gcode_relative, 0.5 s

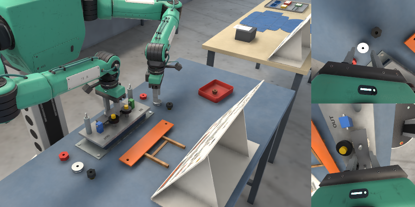R 463 -31 76, 1 -1 -100, -100 -2 -1, 38. L 509 197 44, 0 1 -100, 43 -90 0, 50. Base. Camera 1103 -624 713, -48 66 -57, 81 59 -1

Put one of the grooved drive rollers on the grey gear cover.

T1 G91 G1 X-0.6 Y0.5 Z0.0 A0.0 B0.0 C0.0 S49.0
T2 G91 G1 X1.8 Y1.0 Z-29.1 A-0.3 B-0.2 C-0.5 S49.7
